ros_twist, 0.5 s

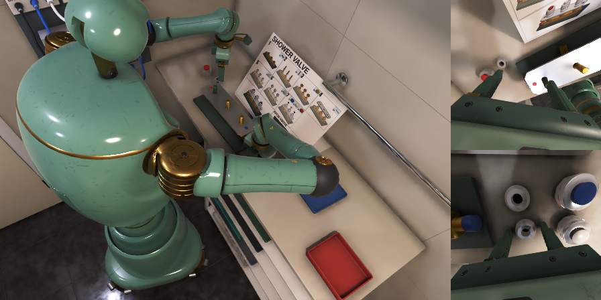R 409 -215 815, 0 0 -100, 0 -100 0, 57. L 553 119 949, 0 1 -100, -78 -63 -1, 91. Base. Camera -110 -510 1762, 42 36 -84, 71 -70 6

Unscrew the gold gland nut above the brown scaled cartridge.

right_twist: {linear: {x: 0.000, y: 0.000, z: 0.000}, angular: {x: 0.00, y: 0.00, z: 0.00}}
right_gripper: {position: 0.057}
left_twist: {linear: {x: -0.058, y: -0.083, z: 0.013}, angular: {x: 0.00, y: -0.01, z: -0.65}}
left_gripper: {position: 0.098}
cmd_vel: {linear: {x: 0.000, y: 0.000}, angular: {z: 0.000}}
